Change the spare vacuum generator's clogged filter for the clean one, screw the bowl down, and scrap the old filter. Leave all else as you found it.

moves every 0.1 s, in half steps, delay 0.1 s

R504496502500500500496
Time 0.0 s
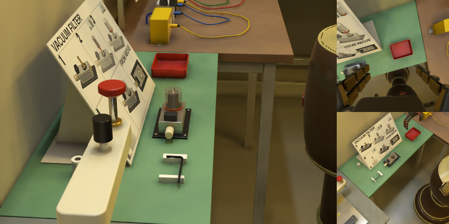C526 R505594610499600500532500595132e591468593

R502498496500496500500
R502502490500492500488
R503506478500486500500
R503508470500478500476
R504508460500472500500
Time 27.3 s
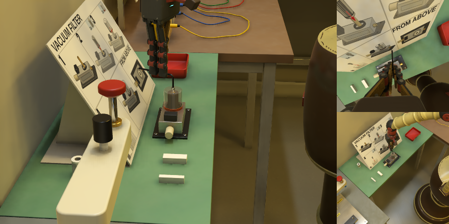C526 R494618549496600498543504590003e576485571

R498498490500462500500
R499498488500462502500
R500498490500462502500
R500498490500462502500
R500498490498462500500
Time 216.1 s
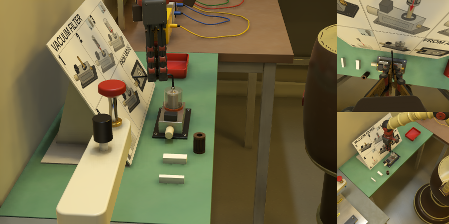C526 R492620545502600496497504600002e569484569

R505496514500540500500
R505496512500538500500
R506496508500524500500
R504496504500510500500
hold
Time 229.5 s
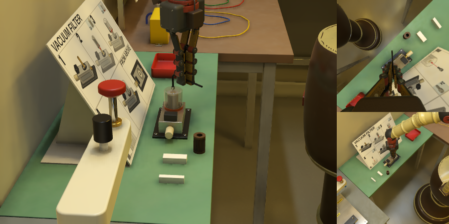C526 R506620539503600504424505436002e578480564

R492496494500540500500
R492496494500540500500
R492496494500540500500
R492496496498540502500
R490496496498542502500
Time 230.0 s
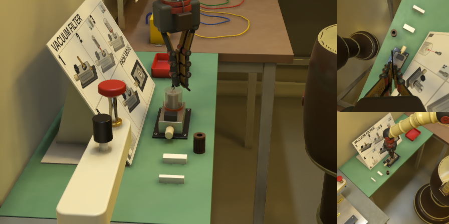C526 R504620538504600504406505466002e575482563

R490496498498542500500
R490496498500540500500
R490496498498540500500
R492496500498540502500
R490496500498542502500
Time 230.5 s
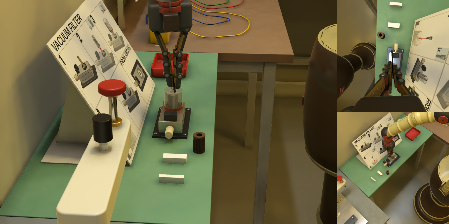C526 R501620537505600502400505501002e573483563

R490496500498542500500
R490496502498540500500
R490494502498540500500
R492494504498540502500
R492494504498542502500
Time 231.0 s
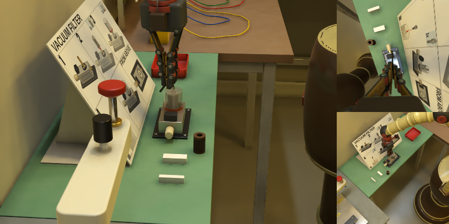C526 R498620538505600501407505536002e571484563

R492494506498542502500
R492496506500542500500
R492496508500540500500
R492494508498540500500
R492494510498542502500
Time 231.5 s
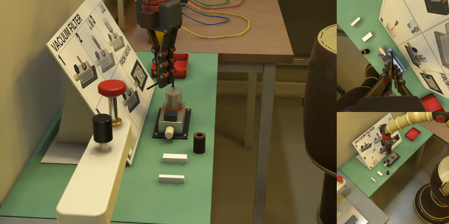C526 R495620539505600499425504566002e569485565

R492494510498542502500
R494494510500542502500
R493494512500540500500
R495494512500540500500
R495494514498540500500
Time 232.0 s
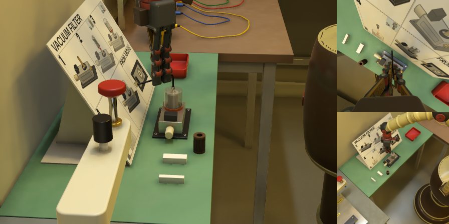C526 R493620541504600497453504588002e569485566

R497494514500542502500
R497494514500542502500
R497494512500540500500
R499496512500540500500
R499496512500542500500
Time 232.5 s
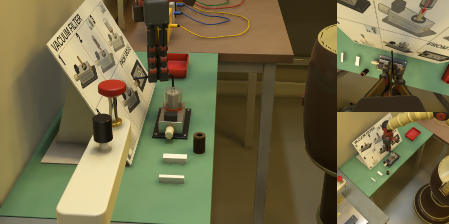C526 R492620544503600496486504599002e569484568

R501496512500540502500
R502496508498526502500
hold
hold
hold
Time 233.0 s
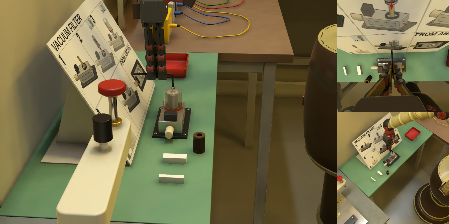C526 R492620546501600495509505600002e569484569

R502496504500514500500
R504496510500530500500
R505496514500540502500
R507496512500542502500
R507496512500542502500
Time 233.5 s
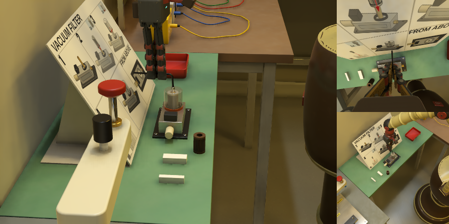C526 R493620548500600495529504596002e570483570

R507496512500542500500
R509496512498540500500
R509498512498540500500
R512498511500540500500
R512498511500542500500
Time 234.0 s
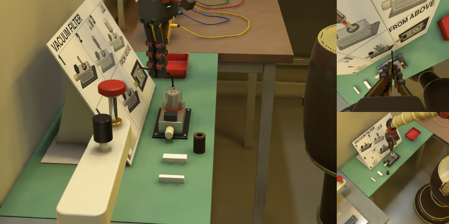C526 R494620551498600495560505580002e572482572

R512498509500542500500
R514498509500542500500
R514496509500540500500
R514496507500540500500
R514496507498540500500
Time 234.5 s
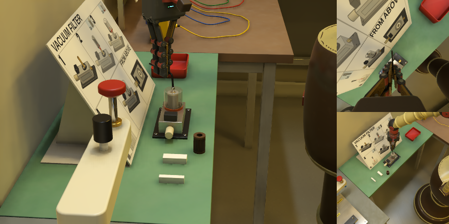C526 R496620553496600496584505554002e575480573

R516496505498540500500
R516496505498542500500
R516496503500542498500
R516496503500540500500
R514496503498540500500
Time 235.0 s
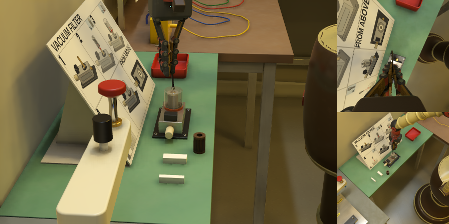C526 R499620554496600498598504521002e577479573

R514496503498540500500
R514494501498542500500
R514494499500540500500
R514494499500540500500
R514494497498540500500
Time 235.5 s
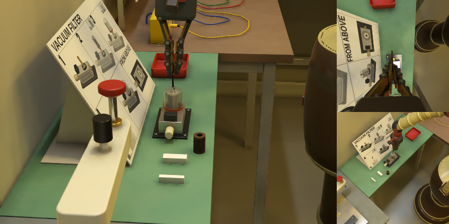C526 R502620554495600500599505486002e579478573

R514496497498542502500
R512496495498542502500
R512496495500540500500
R512496493500540500500
R512496493498540500500
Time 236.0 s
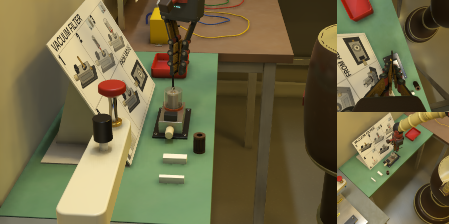C526 R505619553496600501588505452002e581477572

R512496493498542502500
R510496492498540502500
R508496492500536502500
R506496492500530500500
R504496494500522500500
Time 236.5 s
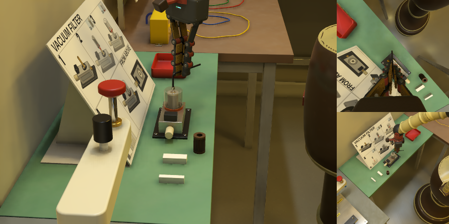C526 R507620551496600503567505426002e582477571

R504496496498514502500
R502496498498508502500
hold
R500496500
hold
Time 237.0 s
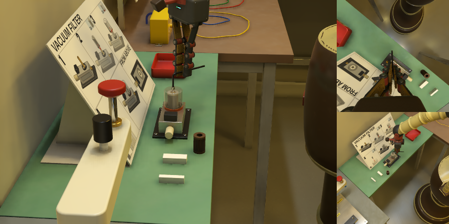C526 R508620551496600503559504419002e582477571

hold
R500496502500492502500
R500494504500488502500
R500492504500486502500
R500490504498488502500
R500490506500484500500
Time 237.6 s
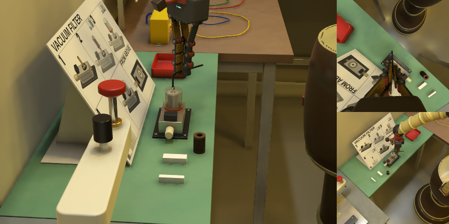C526 R507619551495600502565505424002e583476571

R500488508500480500500
R496490508500466500500
R492492510500456500500
R492494510500458500500
R494496508500464500500
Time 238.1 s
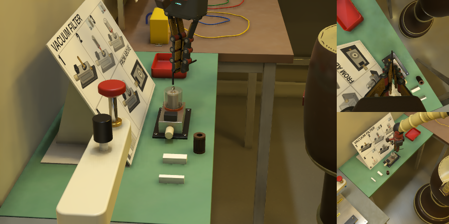C526 R505617553495600501584505446002e583476572

R492496506500460500500
R488496505500448500500
R482496505500432500500
R478498505500422500500
R474496503500416500500
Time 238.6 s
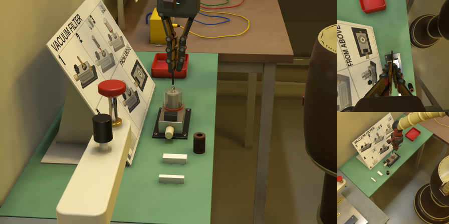C526 R501617554496600499600504492002e580477573

R476496499500414500500
R478496493500414502500
R480498489500414502500
R481498487500414502500
R483498483500414500500
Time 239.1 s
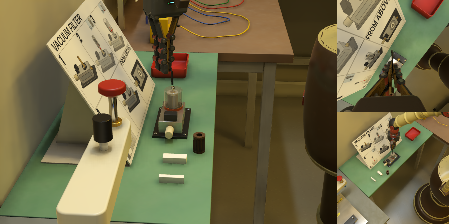C526 R495618552497600496578504562002e575480572

R485496481500414500500
R489496479500414500500
R493496478498416500500
R497496478498416500500
R499494478500414500500
